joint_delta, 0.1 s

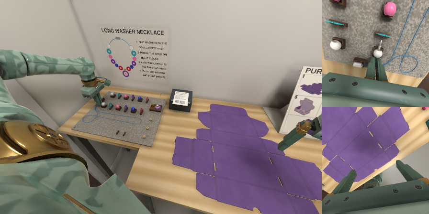R joints 116 39 -94 105 -113 113 -151, 468 -163 175, 0 0 -100, 0 -100 0, 110. L joints 25 103 -42 87 125 -78 -55, 332 643 27, -1 3 -100, -91 -42 0, 4. Torso joints 298. Base. Head 38 42. Camera 148 51 453, 58 46 -67, 62 -79 0

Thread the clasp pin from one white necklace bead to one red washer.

L489498520521471488540496 B500500500
